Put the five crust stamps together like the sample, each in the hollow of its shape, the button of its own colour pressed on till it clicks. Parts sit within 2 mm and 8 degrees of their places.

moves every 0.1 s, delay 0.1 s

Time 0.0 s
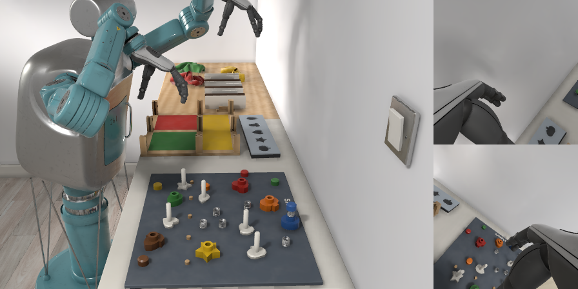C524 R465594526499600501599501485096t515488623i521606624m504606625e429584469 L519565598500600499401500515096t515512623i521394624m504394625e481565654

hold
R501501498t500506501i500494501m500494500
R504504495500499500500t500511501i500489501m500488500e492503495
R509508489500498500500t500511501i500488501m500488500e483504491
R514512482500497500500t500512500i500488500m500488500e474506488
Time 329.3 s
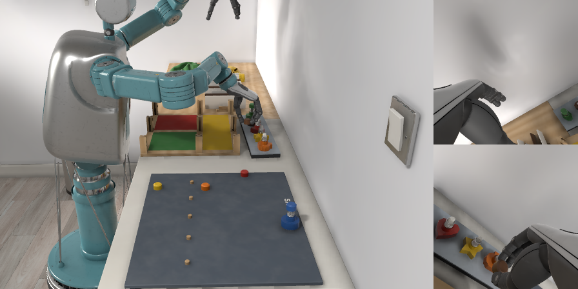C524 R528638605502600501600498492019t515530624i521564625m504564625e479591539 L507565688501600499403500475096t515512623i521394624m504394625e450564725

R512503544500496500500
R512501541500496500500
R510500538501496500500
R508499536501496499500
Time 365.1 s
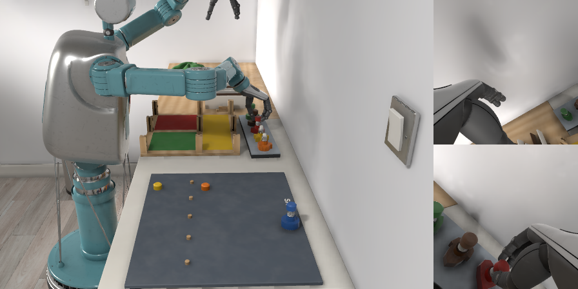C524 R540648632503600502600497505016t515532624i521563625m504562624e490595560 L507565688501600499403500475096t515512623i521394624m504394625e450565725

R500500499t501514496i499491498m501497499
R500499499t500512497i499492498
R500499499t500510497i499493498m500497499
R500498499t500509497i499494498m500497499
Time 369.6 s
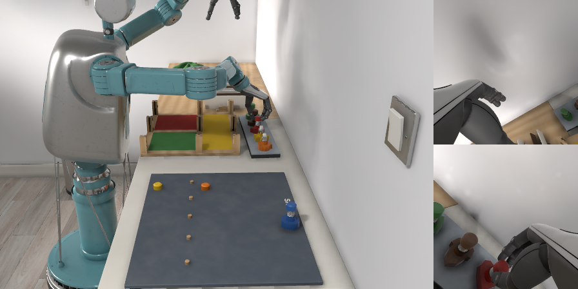C524 R540648632503600502600497505018t515531624i521563625m504563625e489594561 L508565688500600499403500475096t515512623i521394624m504394625e450564725

Rt500508498
Rt500509498i499494498m501497499
Rt501510498
hold
Rt500505499i500497500m500498500
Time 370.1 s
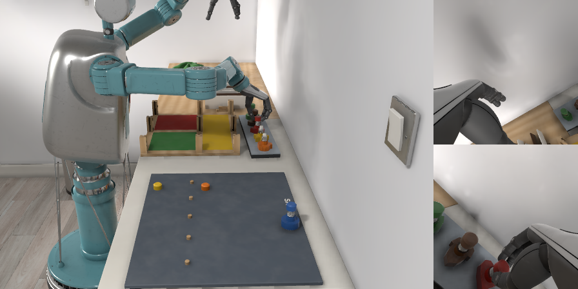C524 R539648632503600502600497505017t515531624i521563625m504563625e489594561 L508565688500600499403500475096t515512623i521394624m504394625e450564725

Rt500500499i501500500m499500500
Rt500499500i500501500m500501500
Rt500498500i500502500m500502500
Rt500498500i500503500m500503500
Rt500497500i500503500m500503500
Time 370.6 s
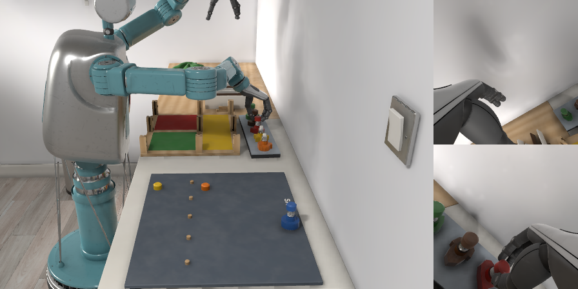C524 R539649632503600502600497505022t515529624i521565626m504565625e489595561 L508565688500600499403500475096t515512623i521394624m504394625e450564725

Rt500492500i500508500m500508500
Rt500491500i500509500m500509500
hold
hold
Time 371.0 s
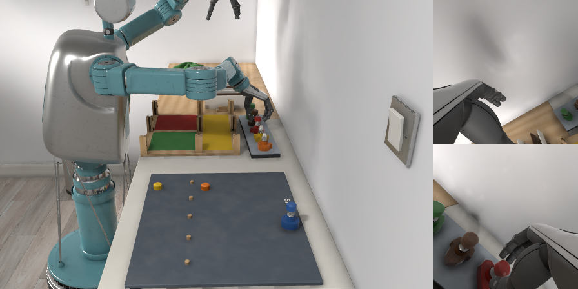C524 R539649632503600502600497505039t515520624i521574626m504574625e489595561 L508565688500600499403500475096t515512623i521394624m504394625e450564725

hold
hold
R500499500
R500497500
R500493501
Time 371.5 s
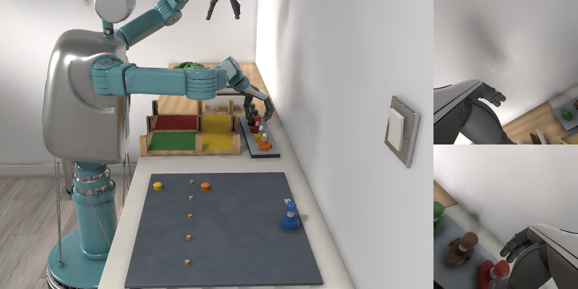C524 R539648632503600502600497505041t515519624i522575626m504575625e489594561 L508565688500600499403500475096t515512623i521394624m504394625e450564725

R500490501
R500487501
R500487500
R500489499
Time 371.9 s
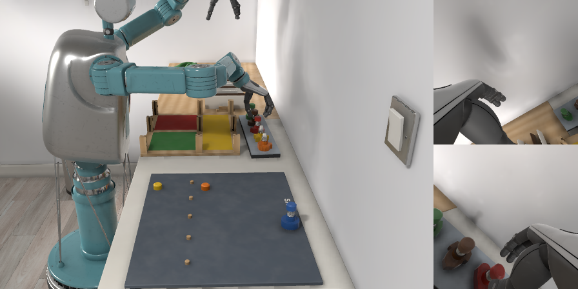C524 R539643632503600502600497505041t515519624i522575626m504575625e489592561 L508565688500600499403500475096t515512623i521394624m504394625e450564725

R500493499
R501496500
R501498500
hold
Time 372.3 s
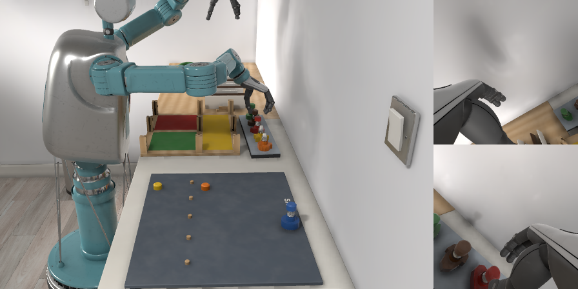C524 R540641632503600502600497505041t515519624i522575626m504575625e489591561 L508565688500600499403500475096t515512623i521394624m504394625e450564725

hold
hold
R498499498
R495498495500499500500
R492496490500498500500
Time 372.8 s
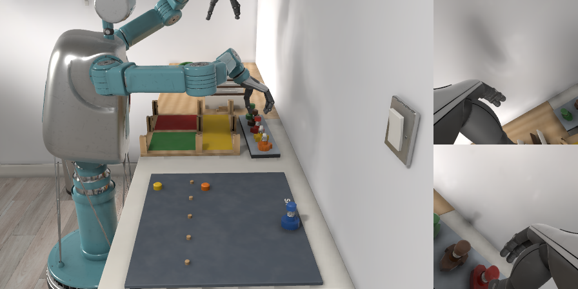C524 R539641631503600502600497506041t515519624i522575626m504575625e489591559 L508565688500600499403500475096t515512623i521394624m504394625e450564725

R489494485500497500500
R487494479500496500500e490495475
R485495472500495500500
R483497465500494501500
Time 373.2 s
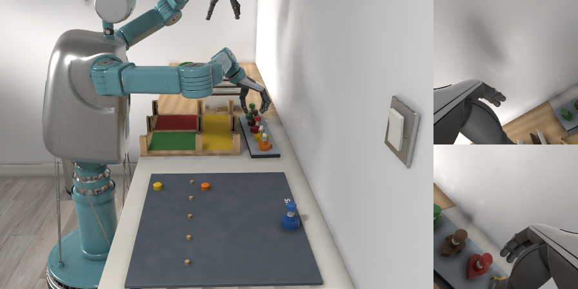C524 R533639623503600502599496512041t515519624i522575626m504575625e485590549 L508565688500600499403500475096t515512623i521394624m504394625e450564725

R482498459500493501500
R481500454500492501500
R480500450499492500500
R479500450499492500500
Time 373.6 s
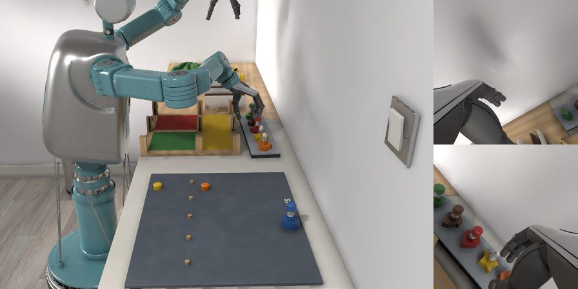C524 R526638604503600502597497522041t515519624i522575626m504575625e472592530 L508565688500600499403500475096t515512623i521394624m504394625e450564725

R478500451500492501500
R480500451500492501500
R482499449500492501500
R482498448500492501500
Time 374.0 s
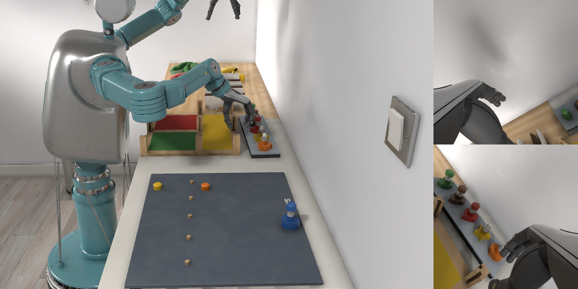C524 R517638583502600502594497534041t515519624i522575626m504575625e451595514 L508565688500600499403500475096t515512623i521394624m504394625e450564725

R480496448500491500500
R479498449499491500500e447510484
R476500452499492501500
R468501461499492501500
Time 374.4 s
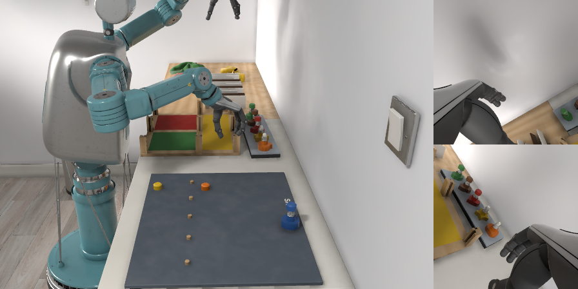C524 R508637562502600502589497545041t515519624i522575626m504575625e428599507 L508565688500600499403500475096t515512623i521394624m504394625e451565725

R459500468500492500500e446512498
R454502474500492500500
R455503477500492501500e449515506
R457503477499492501500
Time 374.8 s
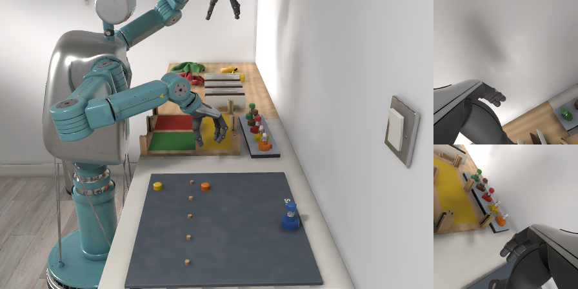C524 R490637551502600503584497554041t515519624i522575626m504575625e405604508 L507565688500600499403500475096t515512623i521394624m504394625e450565725

R458501478499493501500
R459500480500493501500e460512514
R462500481500494501500
R465502482500494501500
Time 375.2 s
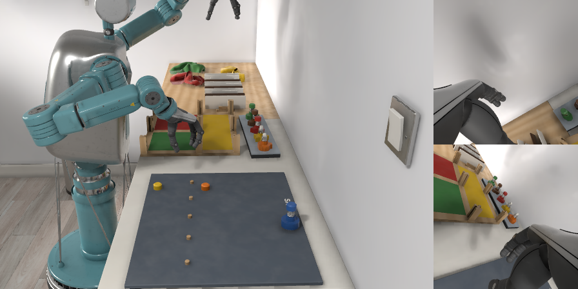C524 R474637542502600503578496562041t515519624i522575625m504575625e387609514 L507565688501600499403500475096t515512623i521394624m504394625e450564725

R468504482499495501500e474510516
R475509482499496501500
R481515483500497501500
R486518484500498501500
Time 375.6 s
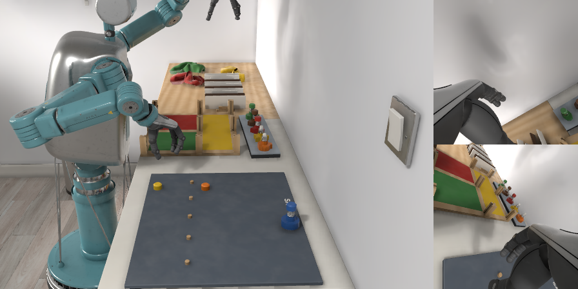C524 R463641535502600503574497567041t515519624i522575626m504575625e377613520 L508565688500600499403500475096t515512623i521394624m504394625e451565725

R488518485500499501500
R491516488500499501500e489488504
R492515491e487455500
R493515493e490446499
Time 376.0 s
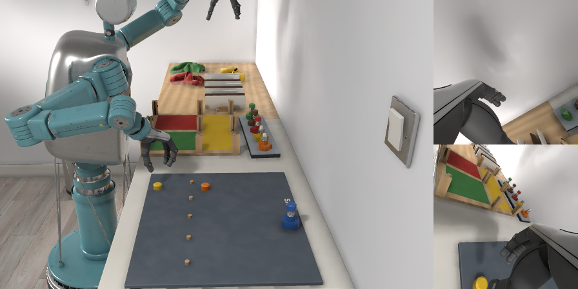C524 R459648530501600503573497568041t515519624i522575625m504575625e372607522 L508565688501600499403500475096t515512623i521394624m504394625e450564725

R495516494499500500500e496468500
R499514497
R500512499
R500510500
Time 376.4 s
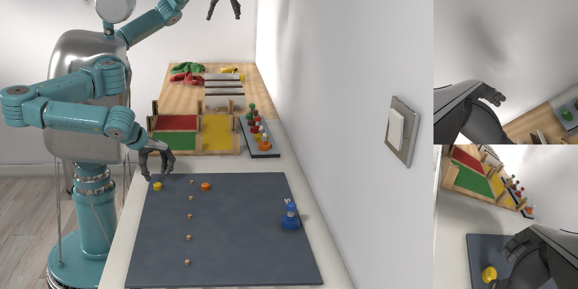C524 R457654528501600502573498568041t515519624i522575625m504575625e371599522 L508565688500600499403500475096t515512623i521394624m504394625e450564725

R501509500
R501506500
R500504500
hold
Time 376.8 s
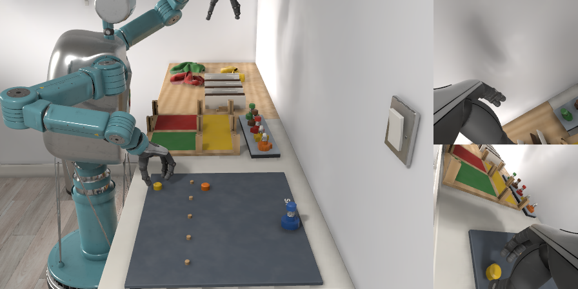C524 R457657528501600502573498568041t515519624i522575625m504575625e372600521 L508565688500600499403500475096t515512623i521394624m504394625e450564725

hold
R501501500
R501503500
R500506500
R500508500
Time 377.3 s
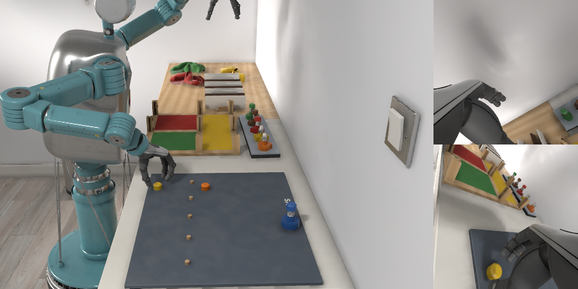C524 R458658528501600502573498568041t515519624i522575625m504575625e372600521 L508565688500600499403500475096t515512623i521394624m504394625e450564725

R500508500
R501508500
R501506500
R501503500
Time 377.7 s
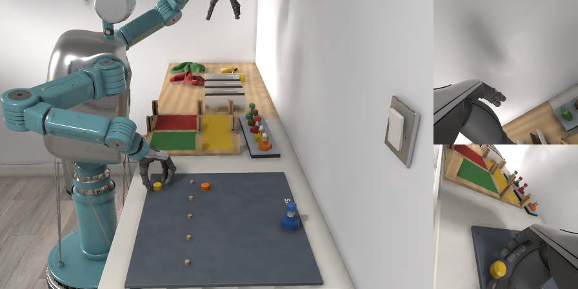C524 R458661528501600502573498568041t515519624i522575625m504575625e373601521 L508565688500600499403500475096t515512623i521394624m504394625e450564725

R500501500
hold
Rt501499500
hold
Rt501499501
Rt500506501i500494500m500494500
R499501500t500511500i500488500m500489500
Rt500512500i500488500m500488500
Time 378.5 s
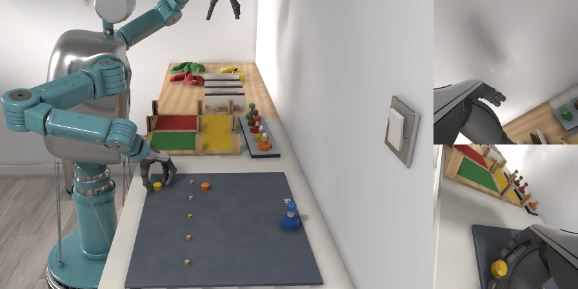C524 R458661528501600502573498568038t515520625i522573626m504573625e373601521 L508565688500600499403500475096t515512623i521394624m504394625e450564725

Rt501506499i499498500m500499500
Rt501509498i499496499m500498499
Rt501512497i499494498m500497499
hold
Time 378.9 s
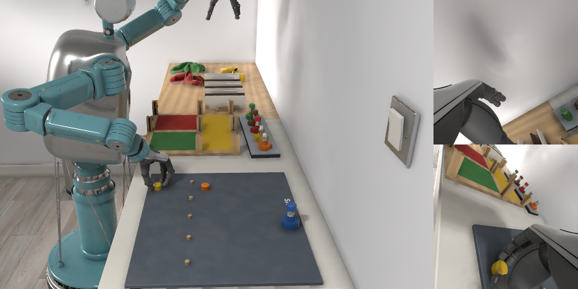C524 R458662528501600502573498568021t515529624i521565625m504566625e372601521 L508565688500600499403500475096t515512623i521394624m504394625e450564725

R500501500i500493498
Ri500492498
hold
hold
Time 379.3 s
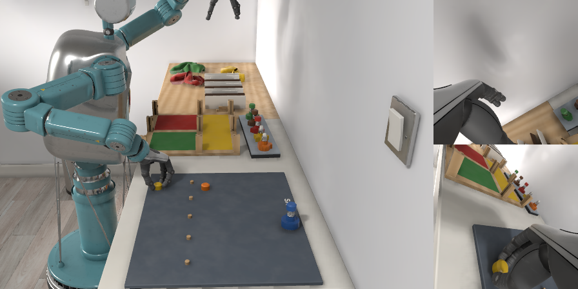C524 R458662528501600502573498568018t515531624i521565625m504564625e372601521 L508565688500600499403500475096t515512623i521394624m504394625e450564725

hold
R499500500t501508498i500494498
Rt501507498
R500499500
R501497500
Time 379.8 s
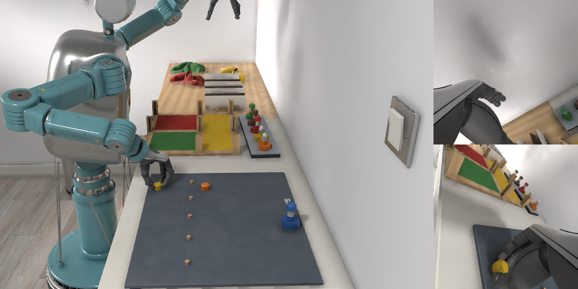C524 R457661528501600502573498568019t515530624i522564625m504563625e372601521 L508565688500600499403500475096t515512623i521394624m504394625e450564725

R500495501
R499489501t501507499i499495499
R499483501
R501475502
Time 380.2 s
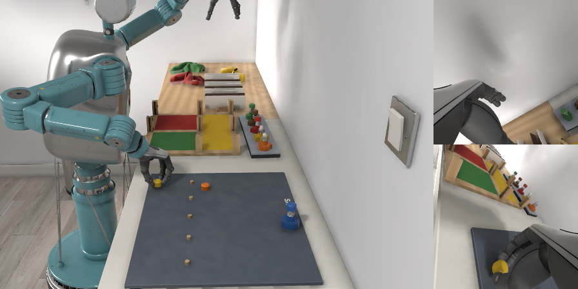C524 R457657529501600502573498568019t515530624i521565625m504563625e372600521 L508565688500600499403500475096t515512623i521394624m504394625e450564725

R506470504
R514466508500501500500
R522465513500502500500
R531471519500504500500
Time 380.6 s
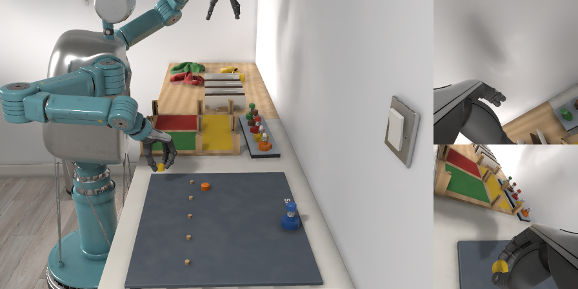C524 R462643532501600502574498567019t515530624i521565625m504563625e375594519 L508565688501600499403500475096t515512623i521394624m504394625e450564725

R538480524501505500500
R542491528501507500500
R544498530500509499500
R544499531500509499500e546491485
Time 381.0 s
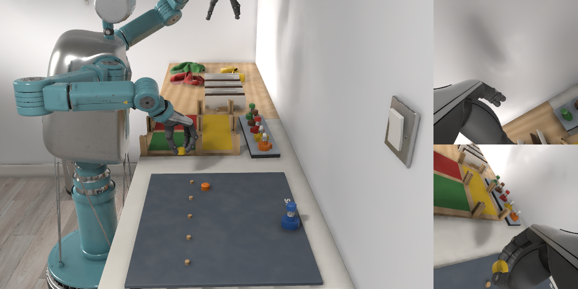C524 R479638543500600502580498560019t515530624i521565625m504563625e390588512 L508565688501600499403500475096t515512623i521394624m504394625e450564725

R544498532500509499500
R544499532500509499500
R544500532500510499500
R542500533500510499500
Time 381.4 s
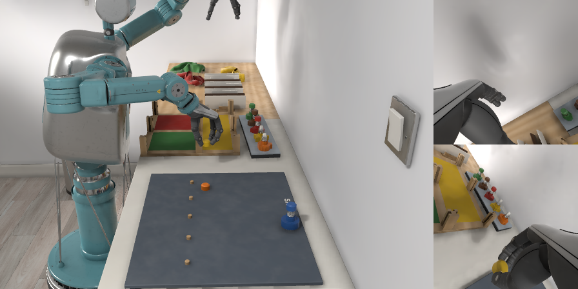C524 R497638556501600502587498549019t515530624i521565625m504563625e413587507 L508565688501600499403500475096t515512623i521394624m504394625e450564725

R540499536500510499500
R537499539500511499500
R533500542500511499500
R529500541500511499500
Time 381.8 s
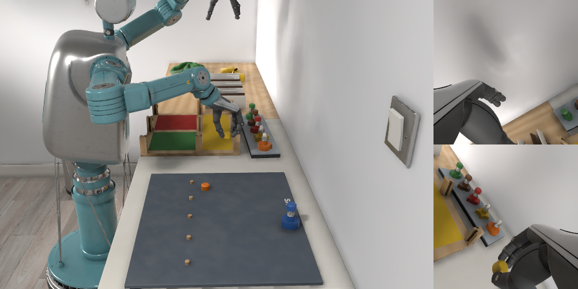C524 R513638572501600502594498535019t515531624i521565625m504563625e439595510 L508565688501600499403500475096t515512623i521394624m504394625e450564725

R528499539500510499500e555520523
R527499536499510499500
R525500535499509499500
R523502534500508500500
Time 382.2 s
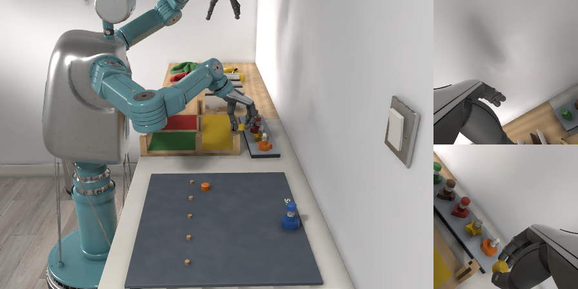C524 R524637588502600501598498522019t515531624i521565625m504563625e460602520 L508565688501600499403500475096t515512623i521394624m504394625e450564725

R522503532500508500500
R520502530500507499500
R518501528500506499500
R518500525500505499500
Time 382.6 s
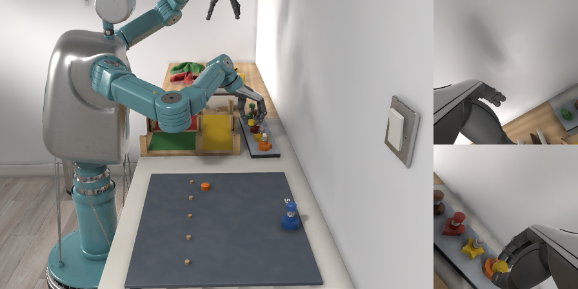C524 R532638601502600502599498511019t515531624i521565625m504563625e474607533 L508565688500600499403500475096t515512623i521394624m504394625e450564725

R517500522500505500500e519500525
R515501520
R512502519500502499500
R509505516
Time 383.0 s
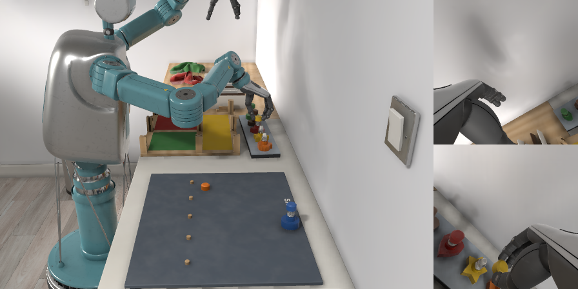C524 R539639609502600501600498506019t515531624i521565625m504563625e481607543 L508565688501600499403500475096t515512623i521394624m504394625e450564725

R507507512
R505508506500501500500
R502509503
R501508501
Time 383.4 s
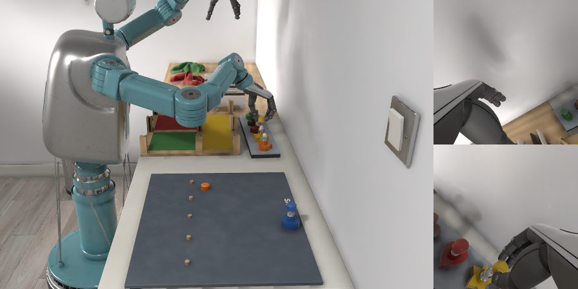C524 R541642613502600501600498505019t515531624i521565625m504563625e483609547 L508565688500600499403500475096t515512623i521394624m504394625e450564725

R500507501
R500506500
R500505500
hold
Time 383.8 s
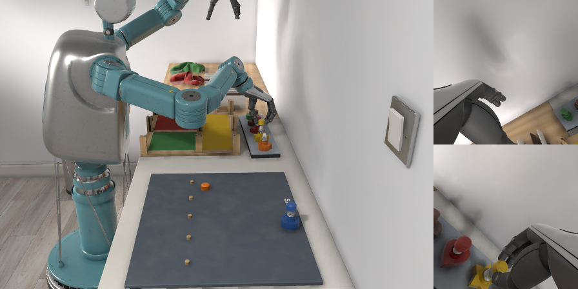C524 R541644613503600501600497505019t515531624i521565625m504563625e482610546 L508565688500600499403500475096t515512623i521394624m504394625e450564725

hold
hold
R500500501
R500501502
R500502501
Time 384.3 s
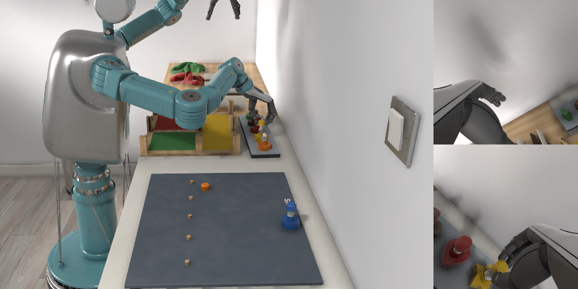C524 R541645613503600501600497505019t515531624i521565625m504563625e483610547 L508565688500600499403500475096t515512623i521394624m504394625e450564725

R501503500
R501502500
R501502501
R500503500
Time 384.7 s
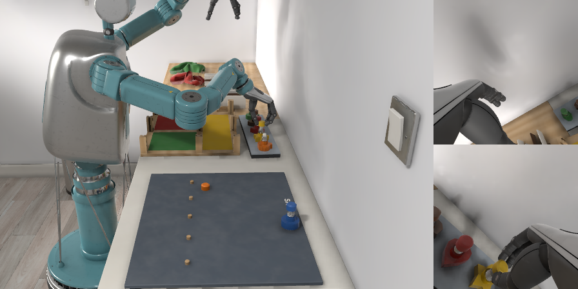C524 R541646613503600501600497505019t515531624i521565625m504563625e483610547 L508565688500600499403500475096t515512623i521394624m504394625e450564725

R500503499
R500503499
R500504500
hold
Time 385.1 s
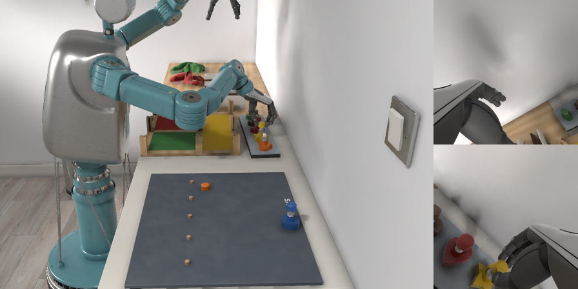C524 R541647613503600501600497505019t515530624i521565625m504563625e482611547 L508565688500600499403500475096t515512623i521394624m504394625e450564725

hold
hold
R499500500t502513496i500491498m501496499
R499501500t503522492i499486495m501494497
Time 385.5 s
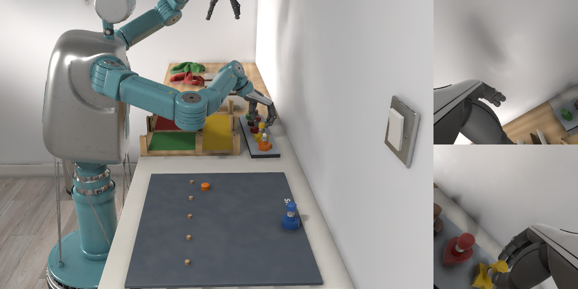C524 R541647613503600501600497505018t515531624i521564625m504563625e482611547 L508565688500600499403500475096t515512623i521394624m504394625e450564725

R499502500t503525490i499484494m501493496
Rt503525490i499482494m500491496
R500502500
R500503500t503524491
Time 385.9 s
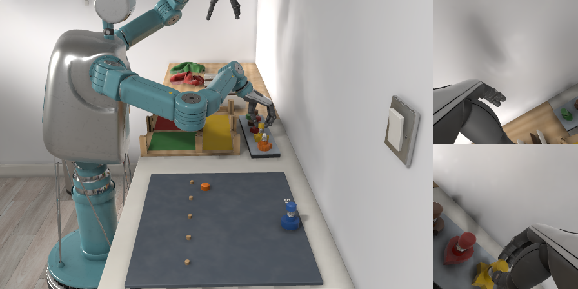C524 R541648613503600501600497505016t515532624i521564625m504563624e482611547 L508565688500600499403500475096t515512623i521394624m504394625e450564725

R500504500
R500505499
R500506499
R500506499
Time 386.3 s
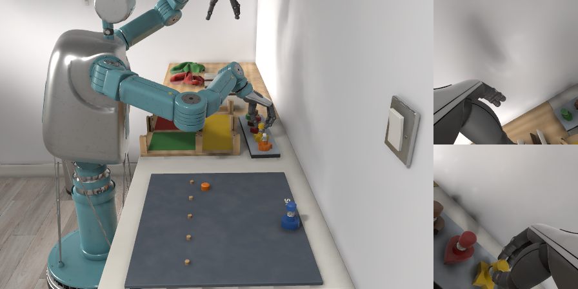C524 R541648613503600502600497505016t515532624i521563625m504562624e482612546 L507565688501600499403500475096t515512623i521394624m504394625e450564725

R501507500t502522492i499484495m501493498
R501507500499500501500
hold
hold
R500506500t502517495i499489497m500495499
